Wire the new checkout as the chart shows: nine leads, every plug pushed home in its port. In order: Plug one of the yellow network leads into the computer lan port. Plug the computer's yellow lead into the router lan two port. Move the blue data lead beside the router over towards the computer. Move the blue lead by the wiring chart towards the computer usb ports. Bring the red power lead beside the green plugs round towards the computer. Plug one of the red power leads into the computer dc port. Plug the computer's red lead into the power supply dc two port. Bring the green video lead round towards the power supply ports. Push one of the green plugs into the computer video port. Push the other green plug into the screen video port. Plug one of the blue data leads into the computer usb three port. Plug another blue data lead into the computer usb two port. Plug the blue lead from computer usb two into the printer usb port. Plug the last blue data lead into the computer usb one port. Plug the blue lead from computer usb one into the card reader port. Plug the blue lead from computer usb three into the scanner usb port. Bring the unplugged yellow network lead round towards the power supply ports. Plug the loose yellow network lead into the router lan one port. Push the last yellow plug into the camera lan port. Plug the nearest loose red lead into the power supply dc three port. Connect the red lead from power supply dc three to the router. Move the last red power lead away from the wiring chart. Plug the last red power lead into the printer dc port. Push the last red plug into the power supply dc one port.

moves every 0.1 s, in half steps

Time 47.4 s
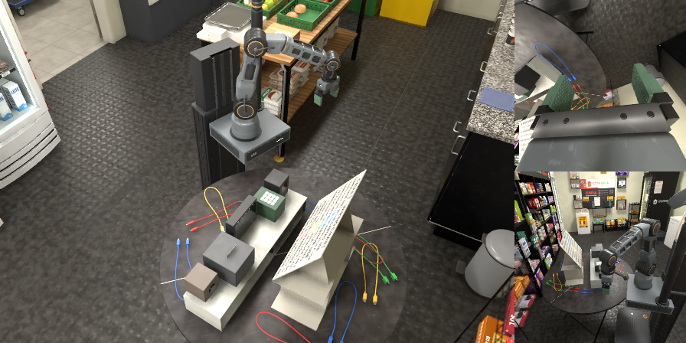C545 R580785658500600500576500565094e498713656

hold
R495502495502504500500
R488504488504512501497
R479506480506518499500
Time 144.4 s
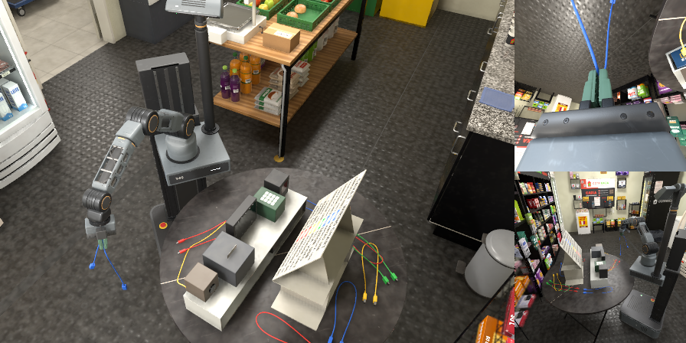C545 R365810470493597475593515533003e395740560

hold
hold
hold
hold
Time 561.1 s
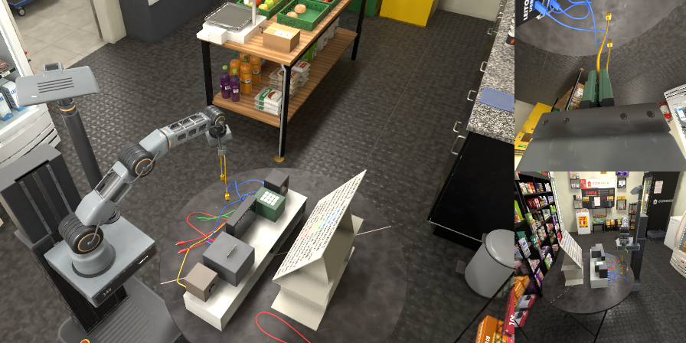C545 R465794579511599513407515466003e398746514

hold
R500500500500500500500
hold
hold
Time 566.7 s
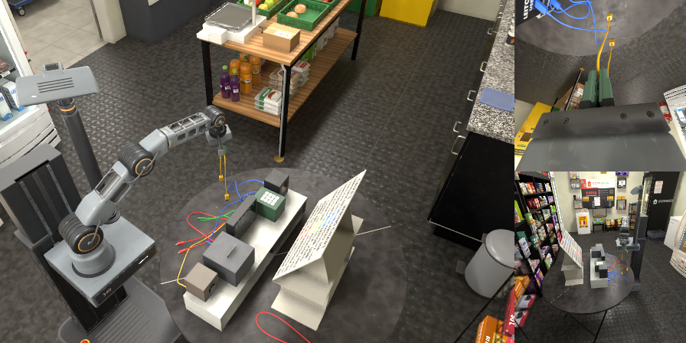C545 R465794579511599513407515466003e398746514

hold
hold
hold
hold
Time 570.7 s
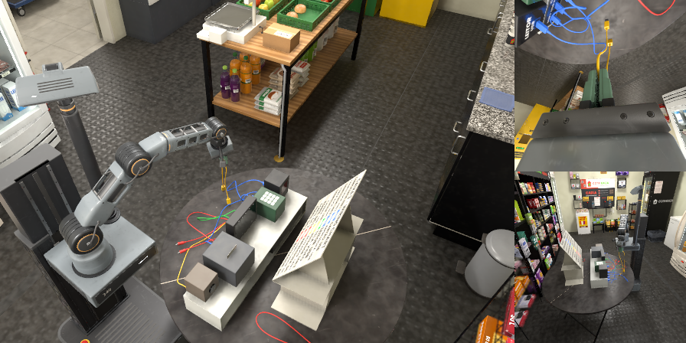C545 R466802570510599512407514465003e397741510

R482516489498498502500
R478518488
R473518490498496502500
R472520487
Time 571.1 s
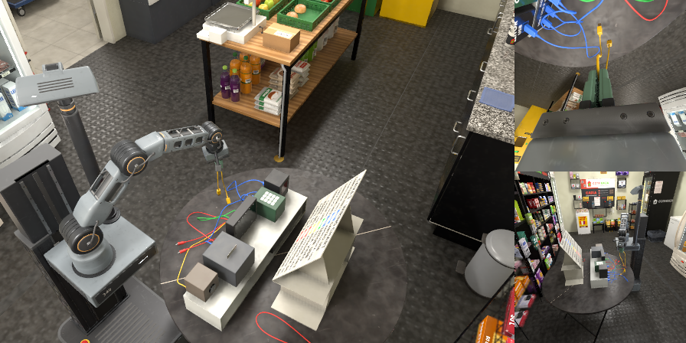C545 R461806568509599511408513463003e395738508

R474520486498496502500
R474522486498496502500
R472522485498496502500
R470520485
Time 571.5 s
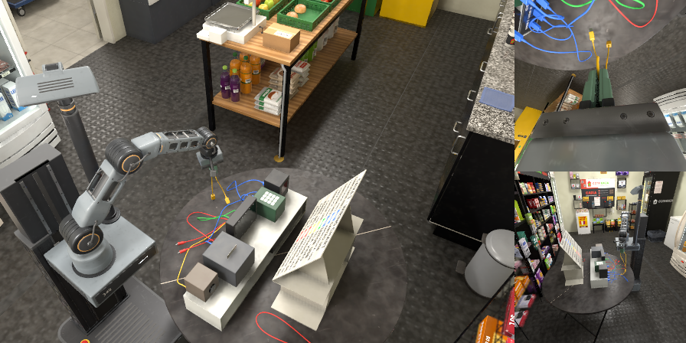C545 R455811565508599510409511460003e392734506

R472518485498498502500
R474520488498496502500
R476522488498496502500
R476522486498496502500
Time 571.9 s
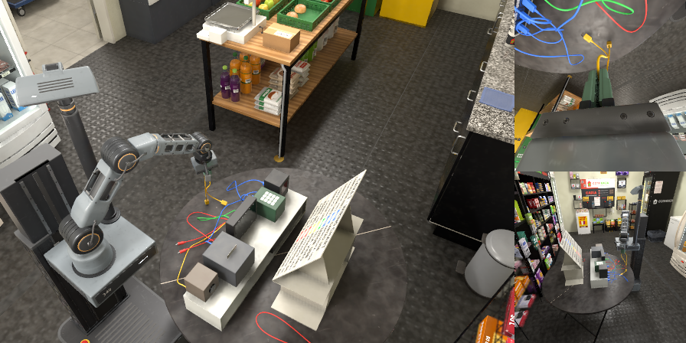C545 R449816562507599508410509458003e389732505

R476522484498496502500
R476520486498496502500
R478518488498496502500
R485512492
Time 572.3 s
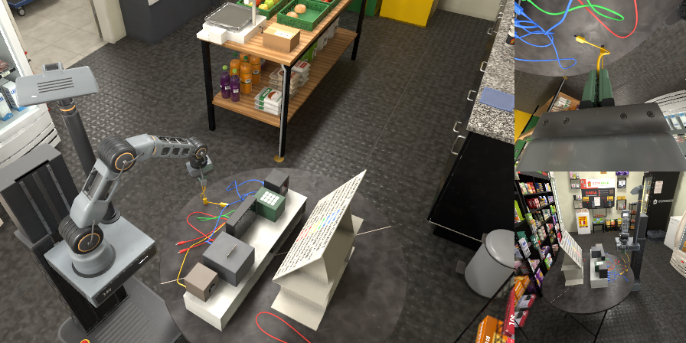C545 R444820559505600507411508455003e387730504

hold
hold
R500500500
R498502498
R489510494498498500500
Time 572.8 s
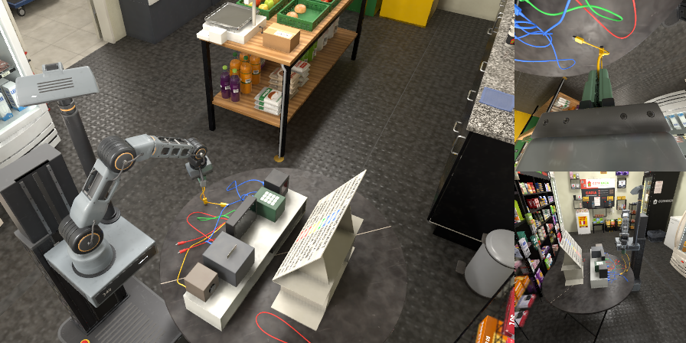C545 R444820559505600507411508455003e387730504

R480520489498496502500
R476522486498494502500
R476522484498494502500
R476524484498496502500
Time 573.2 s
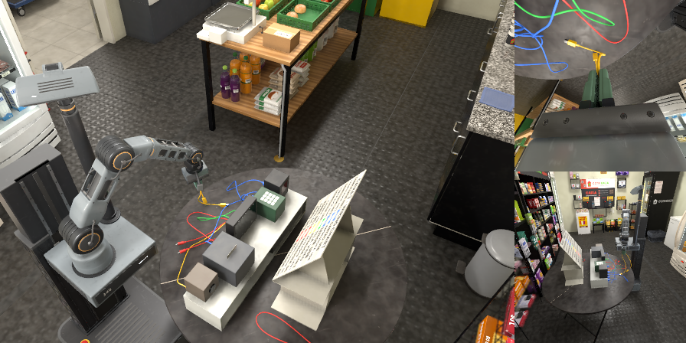C545 R439825556504600505413506452003e386729504

R478526484498496502500
R478526484498496502500
R476526486498496502500
R476526486498494502500
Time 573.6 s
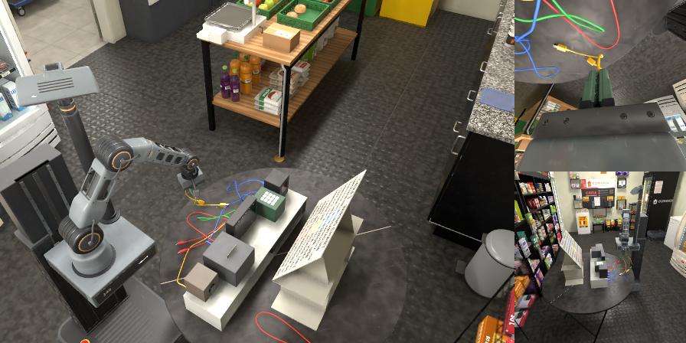C545 R433831553503600504414504449003e385729504

R478526486498494502500
R480526487498496502500
R480526487498496502500
R478528484498494502500
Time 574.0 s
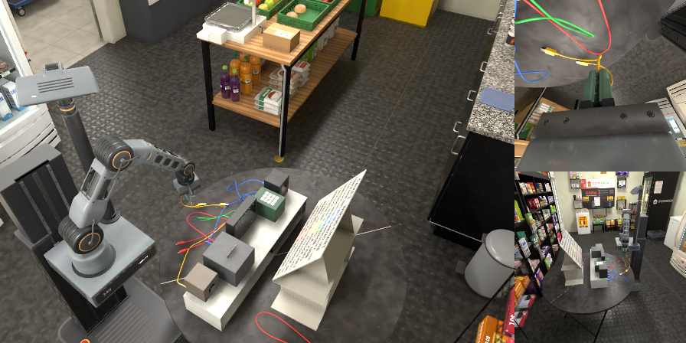C545 R429837550501600502416502445003e385729505

R478528484
R480528485498496500500
R482528483498494502500
R482528483
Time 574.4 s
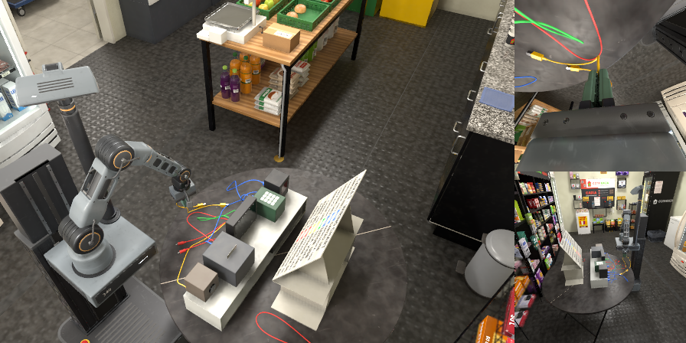C545 R424843546500600500419500442003e385730506

R482526485500496500500
R482526485500494500500
R484528485
R484530485500496500500
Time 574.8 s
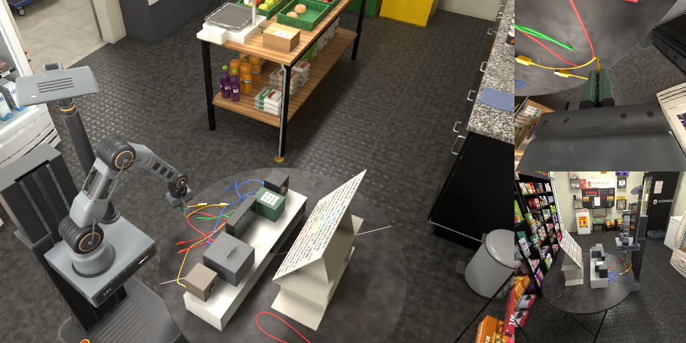C545 R420850543500600500420500440003e386731507

R484530485500494500500
R486530486
R486530488500496500500
R486530488500494500500
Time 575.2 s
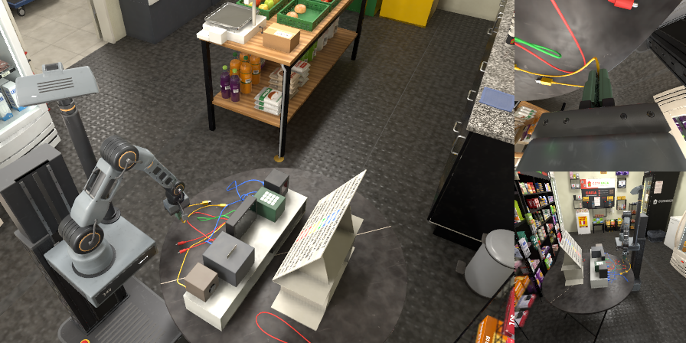C545 R417857540500600500423500437003e388733509

R488528486
R490528486500496500500
R490526486
R490524488500496500500
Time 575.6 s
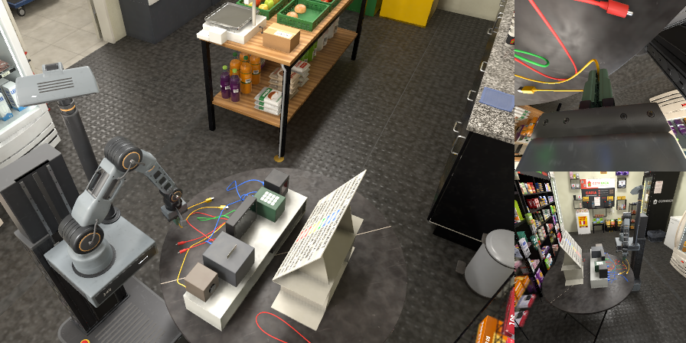C545 R414863537500600500425500434003e390736511

R490520488500496500500
R491518491
R493516493500498500500
R495512495
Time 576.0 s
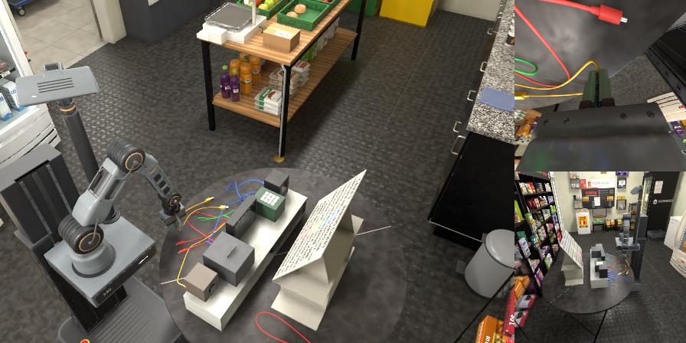C545 R413867535500600500426500432003e391738512

R496508497500498500500
R496506497
R498506498
hold
